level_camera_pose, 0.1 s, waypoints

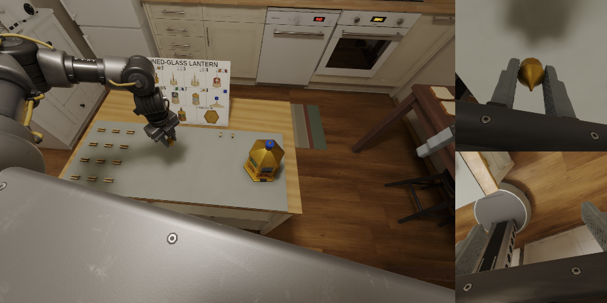R 456 318 177, 0 100 0, 97 0 -26, 110. L -224 595 402, 0 100 0, 62 0 79, 28. Base. Head 15 59. Camera 751, 0 86 51, 100 0 0
R614580294500600500597500474110 L444649351500600500562500579028 B500500500 E500500

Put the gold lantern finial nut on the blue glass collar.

L458644349500600500538500593000 E499500
